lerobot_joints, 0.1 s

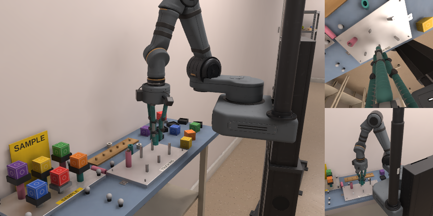R joints 3 -51 14 147 -7 22 44, 361 153 119, 1 0 -100, 0 -100 0, 19. Torso joints 794. Base. Camera 46 1133 543, 27 -92 -29, -96 -28 0
{"j1.pos": 2.8, "j2.pos": -51.4, "j3.pos": 13.7, "j4.pos": 146.8, "j5.pos": -6.9, "j6.pos": 22.0, "j7.pos": 44.1, "grip.pos": 15, "t1.pos": 794.3, "forward.pos": 0.0, "left.pos": 0.0, "turn_left.pos": 0.0}

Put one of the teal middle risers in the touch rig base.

{"j1.pos": 17.3, "j2.pos": -67.8, "j3.pos": 13.3, "j4.pos": 147.1, "j5.pos": -5.6, "j6.pos": 22.3, "j7.pos": 44.7, "grip.pos": 0, "t1.pos": 794.1, "forward.pos": 0.0, "left.pos": 0.0, "turn_left.pos": 0.0}
